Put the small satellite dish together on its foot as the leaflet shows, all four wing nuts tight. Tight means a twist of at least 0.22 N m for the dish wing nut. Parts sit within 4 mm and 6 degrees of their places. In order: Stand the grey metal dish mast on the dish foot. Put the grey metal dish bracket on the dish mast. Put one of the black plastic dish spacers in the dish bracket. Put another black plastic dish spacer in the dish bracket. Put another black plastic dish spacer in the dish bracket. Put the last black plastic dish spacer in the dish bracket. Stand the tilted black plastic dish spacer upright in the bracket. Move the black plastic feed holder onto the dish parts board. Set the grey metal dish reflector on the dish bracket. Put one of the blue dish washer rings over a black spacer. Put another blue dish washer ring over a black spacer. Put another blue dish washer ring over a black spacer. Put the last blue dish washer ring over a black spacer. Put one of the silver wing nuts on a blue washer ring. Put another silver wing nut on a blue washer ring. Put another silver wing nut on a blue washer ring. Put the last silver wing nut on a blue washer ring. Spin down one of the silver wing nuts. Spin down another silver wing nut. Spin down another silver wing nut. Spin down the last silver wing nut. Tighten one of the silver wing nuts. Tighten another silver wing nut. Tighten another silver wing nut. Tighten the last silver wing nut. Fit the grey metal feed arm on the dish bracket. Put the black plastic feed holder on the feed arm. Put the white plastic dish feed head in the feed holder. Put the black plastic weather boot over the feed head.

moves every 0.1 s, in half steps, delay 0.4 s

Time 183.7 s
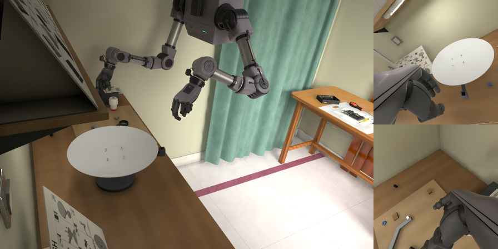C530 R397671619521572434421552531059t515494625i525593628m505543574r489541565l473537559e478637676 L506637504500600500569500573023t515472624i522434625m505434625r489460566l473462560e593619553

R549524523505458562500t500505500i500496497
R552524520507458560500t500506496i500496496
R552524520511458562500t500506494i500495494
R550524521514458559500t500508489i500495493
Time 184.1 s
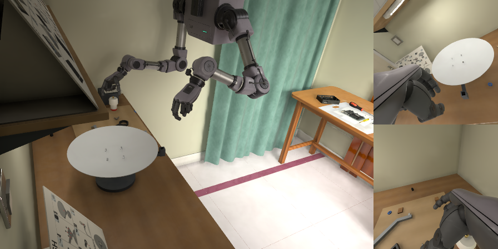C530 R406676624507578438401510502053t515499625i525591626m505544574r489540566l473538559e499642686 L507637504500600500569500573023t515472624i522434625m505434625r489460566l473462560e593619553

R550526525519456558500t500505492i500495492
R548526525522458555500t500506490i500493490
R548526525526456555500t500505494
R548526525530456552500t500507496i500494496
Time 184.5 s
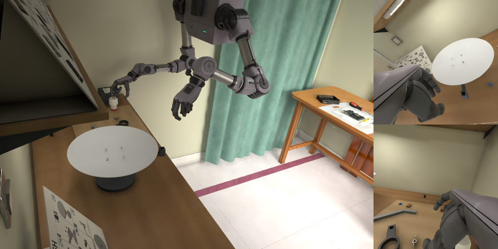C530 R417681628489582444410468470041t515508620i524585621m505544574r489540566l473538559e515641697 L507637504500600500569500573023t515472624i522434625m505434625r489460566l473462560e593619553

R548528525530456550500t500504499i500496499
R548530525532454551500t500504500i500495500
R548532526535454549500t500505500i500495500
R547532524534456547500t500502500i500499500
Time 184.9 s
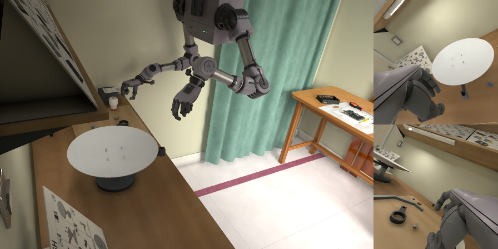C530 R427687634470584454444446437030t516516609i524577610m505544574r489540566l473538559e521639708 L507637504500600500569500573023t515472624i522434625m505434625r489460566l473462560e593619553

R545532521536454548500t500504499i500497499m500500498r500501499l500500499
R541534522537454548500t500499500i500499500m500500499r500501500l500500501
R535536522538458546500t500501500i500498500m500500501l500500501
R524540515536460546500t500501499i500497499m500500501l500500499
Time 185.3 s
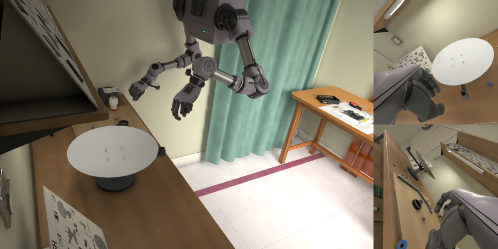C530 R437694640451579463494455411021t516522609i523571610m505544574r489540566l473538559e524635720 L506637504500600500569500573023t515472624i522434625m505434625r489460566l473462560e593619553

R512540509532464540500t500500499i500499500l500500499
R489536496521476525500t500501500i500498500
R476532489509490510500i500501501r500499500l500500501
R480518490
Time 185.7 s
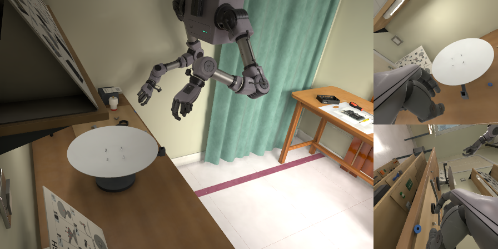C530 R444700645437570466530482406019t516523609i523570609m505543574r489541566l473538560e527634721 L507637504500600500569500573023t515472624i522434625m505434625r489460566l473462560e593619553

hold
hold
hold
R487508495501500498500
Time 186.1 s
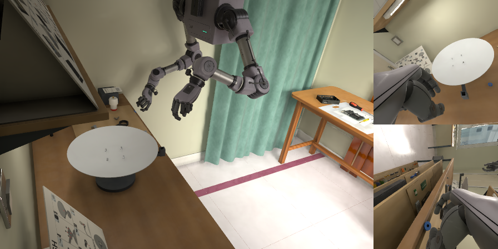C530 R441707644431564465545500411017t516524608i523568609m505544574r489540566l473538559e524636717 L506637504500600500569500573023t515472624i522434625m505434625r489460566l473462560e593619553

R476518491501498496500
R472518489
R479516492
R491512495
